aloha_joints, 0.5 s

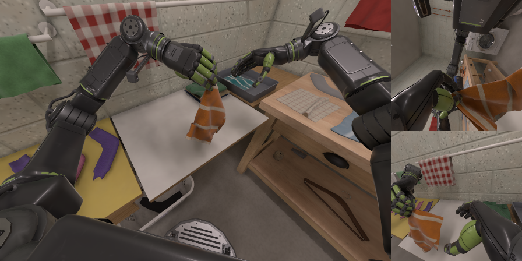R joints 94 22 -73 42 136 -83 -11, 574 -58 283, -53 52 -67, 64 76 9, 80, tips 15 -1 124, 21 94 125, 4 95 125, -13 95 122, -28 96 106. L joints 76 39 -45 93 131 -75 -88, 452 56 306, 31 -68 -67, 69 64 -33, 0, tips 17 -44 122, 22 -59 126, 5 -59 125, -13 -54 121, -28 -55 110. Torso joints 356. Base. Head 12 48. Camera 101 17 503, 65 14 -75, 21 -98 0
[1.327, 0.685, -0.792, 1.630, 2.288, -1.312, -1.532, 0.00, 0.017, -0.044, 0.122, 0.022, -0.059, 0.126, 0.005, -0.059, 0.125, -0.013, -0.054, 0.121, -0.028, -0.055, 0.110, 1.645, 0.379, -1.275, 0.725, 2.379, -1.457, -0.197, 0.84, 0.015, -0.001, 0.124, 0.021, 0.094, 0.125, 0.004, 0.095, 0.125, -0.013, 0.095, 0.122, -0.028, 0.096, 0.106, 0.356, 0.000, 0.000, 0.000, 0.208, 0.838]

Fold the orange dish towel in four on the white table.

[1.323, 0.689, -0.789, 1.637, 2.290, -1.308, -1.529, 0.00, 0.017, -0.059, 0.115, 0.021, -0.045, 0.121, 0.005, -0.054, 0.122, -0.013, -0.053, 0.121, -0.028, -0.056, 0.110, 1.645, 0.370, -1.272, 0.715, 2.379, -1.458, -0.201, 0.83, 0.015, 0.000, 0.124, 0.021, 0.094, 0.125, 0.004, 0.095, 0.125, -0.013, 0.095, 0.122, -0.028, 0.096, 0.106, 0.356, 0.000, 0.000, 0.000, 0.209, 0.838]
